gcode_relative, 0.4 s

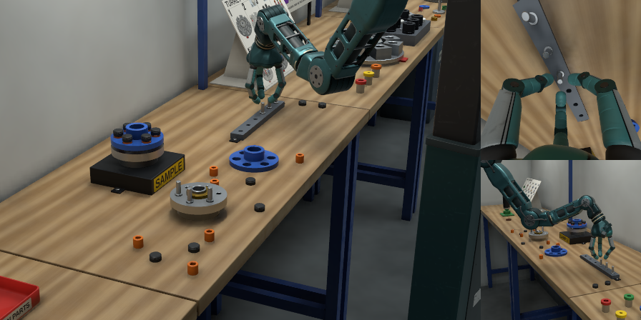R 551 -210 65, 0 0 -100, -76 65 0, 27, tips 0 -22 152, 19 11 152, -19 11 153. Base. Camera -645 1513 760, 55 -74 -39, -80 -60 1

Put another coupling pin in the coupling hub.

G91 G1 X1.3 Y0.3 Z-16.2 A0.0 B0.0 C0.0 S19.9
M100 (thumb) 0.0 4.1 0.0
M100 (index) -4.0 -3.0 0.1
M100 (middle) 4.0 -3.3 0.0
